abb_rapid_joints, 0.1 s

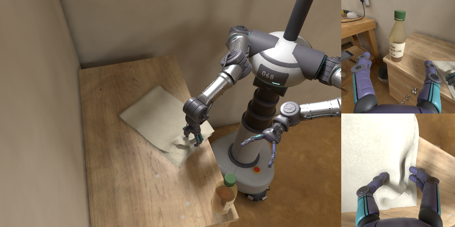R joints 111 -22 -43 52 -130 74 89, 455 -153 896, 0 0 -100, 26 97 0, 37, tips 0 -25 96, 8 23 97, -8 23 97. L joints 121 32 57 110 23 50 16, 479 73 1023, 93 -23 -27, -24 -97 0, 83, tips 0 50 96, 8 -49 96, -8 -49 97. Torso joints 266. Camera 1003 78 1790, -54 -32 -78, -51 86 0
T_ROB_R: MoveAbsJ [110.7,-21.8,-42.8,52.0,-130.4,74.5,88.9], vmax, fine, tool0;
T_ROB_R: g_MoveTo 36.5;
T_ROB_R: Set_thumb [0.0,-24.7,96.1];
T_ROB_R: Set_index [7.6,23.1,97.1];
T_ROB_R: Set_middle [-7.6,23.1,96.9];
T_ROB_L: MoveAbsJ [120.7,32.0,56.9,109.8,23.0,49.6,15.6], vmax, fine, tool0;
T_ROB_L: g_MoveTo 83.2;
T_ROB_L: Set_thumb [0.0,49.8,95.8];
T_ROB_L: Set_index [7.6,-49.3,96.4];
T_ROB_L: Set_middle [-7.6,-49.2,96.6];
Set_torso [266.4];

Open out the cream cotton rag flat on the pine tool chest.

T_ROB_R: g_MoveTo 40.2;
T_ROB_R: Set_thumb [0.0,-26.3,96.3];
T_ROB_R: Set_index [7.6,26.0,96.9];
T_ROB_R: Set_middle [-7.6,26.0,96.8];
T_ROB_L: Set_thumb [0.0,49.6,96.5];
T_ROB_L: Set_middle [-7.6,-48.7,96.2];
